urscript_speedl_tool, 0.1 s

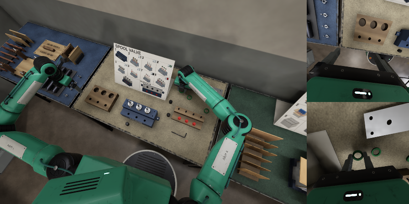R 139 897 471, 0 100 0, 91 0 -41, 34. L -531 710 411, 0 100 0, 91 0 -40, 110. Base. Camera 942, -6 92 39, 100 7 0

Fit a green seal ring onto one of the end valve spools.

speedl(in_tool([-0.031, 0.016, -0.040, 0.00, 0.00, 0.00]), a=5) # right
rq_move(255) # right
speedl(in_tool([0.000, 0.000, 0.000, 0.00, 0.00, 0.00]), a=5) # left
rq_move(0) # left
set_base([0.000, 0.000, 0.00])
